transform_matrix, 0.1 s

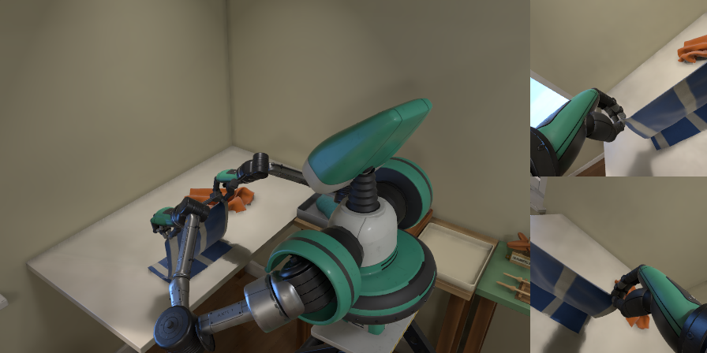R 578 -112 208, 22 1 -97, 97 5 22, 0, tips 16 44 122, 23 55 124, 6 55 124, -10 43 56, -22 42 51. L 575 129 206, 22 -1 -97, -97 5 -23, 0, tips 15 -43 122, 23 -56 124, 6 -54 123, -10 -43 56, -22 -42 51. Base. Camera -325 833 1072, 52 -68 -51, -79 -61 0
right matrix: -0.054 0.973 0.223 0.578 0.999 0.053 0.010 -0.112 -0.002 0.223 -0.975 0.208; gripper: 0.000; thumb: 0.016 0.044 0.122; index: 0.023 0.055 0.124; middle: 0.006 0.055 0.124; ring: -0.010 0.043 0.056; little: -0.022 0.042 0.051
left matrix: -0.050 -0.973 0.225 0.575 -0.999 0.048 -0.013 0.129 0.002 -0.225 -0.974 0.206; gripper: 0.000; thumb: 0.015 -0.043 0.122; index: 0.023 -0.056 0.124; middle: 0.006 -0.054 0.123; ring: -0.010 -0.043 0.056; little: -0.022 -0.042 0.051
base: 0.000 0.000 0.000

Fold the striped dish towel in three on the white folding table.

right matrix: -0.054 0.973 0.223 0.576 0.999 0.053 0.010 -0.112 -0.002 0.223 -0.975 0.206; thumb: 0.016 0.051 0.120; index: 0.022 0.050 0.123; middle: 0.006 0.052 0.122
left matrix: -0.050 -0.973 0.225 0.574 -0.999 0.048 -0.013 0.129 0.002 -0.225 -0.974 0.205; thumb: 0.017 -0.050 0.119; index: 0.022 -0.052 0.123; middle: 0.006 -0.052 0.122; ring: -0.011 -0.043 0.056
